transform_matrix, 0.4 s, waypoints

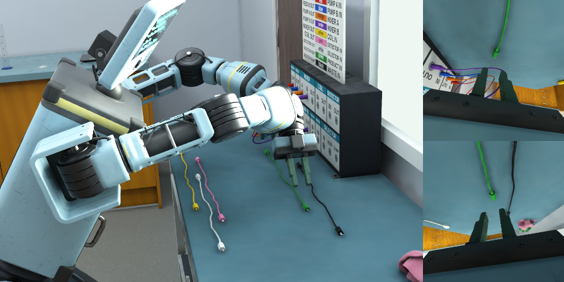R 603 -110 930, 0 -65 -76, 100 0 0, 24. L 605 288 934, -1 65 -76, -100 -1 1, 24. Base. Camera 211 -1526 1540, 11 94 -32, 99 -14 -6
right matrix: 0.000 1.000 0.001 0.603 0.762 0.001 -0.648 -0.110 -0.648 0.001 -0.762 0.930; gripper: 0.024
left matrix: 0.003 -1.000 -0.013 0.605 -0.763 -0.011 0.646 0.288 -0.646 0.008 -0.763 0.934; gripper: 0.024
base: 0.000 0.000 0.000

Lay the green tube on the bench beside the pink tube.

right matrix: -0.006 1.000 -0.006 0.606 0.762 0.000 -0.647 -0.128 -0.647 -0.008 -0.762 0.875
left matrix: -0.009 -1.000 -0.006 0.604 -0.763 0.003 0.647 0.302 -0.647 0.010 -0.763 0.877; gripper: 0.023
